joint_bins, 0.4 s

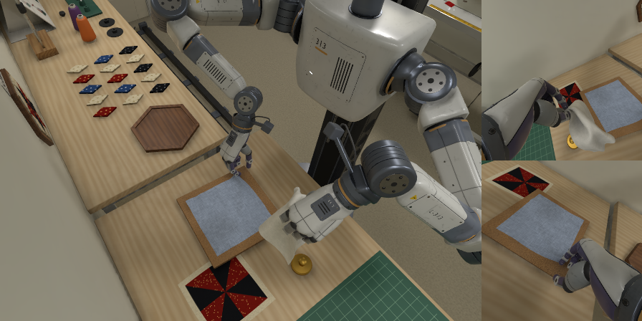R joints 102 31 -128 133 -138 61 -50, 395 -54 34, -17 26 -95, 98 -7 -20, 12, tips 15 27 124, 15 66 125, 7 44 75, -10 40 66, -21 39 59. L joints 54 56 -29 122 72 -88 48, 503 215 255, -3 -29 -95, -99 12 0, 0, tips 17 -31 126, 21 -49 120, 6 -44 74, -10 -40 66, -21 -39 60. Torso joints 671. Base. Camera 776 359 859, -39 -44 -81, -75 67 0

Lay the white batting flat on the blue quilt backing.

126 128 127 125 126 126 127 34 128 128 128 128 128 128 128 128 128 128 128 128 128 128 128 128 128 128 128 128 128 128 0 128 128 128 128 128 128 128 128 128 128 128 128 128 128 128 128 128 128 128
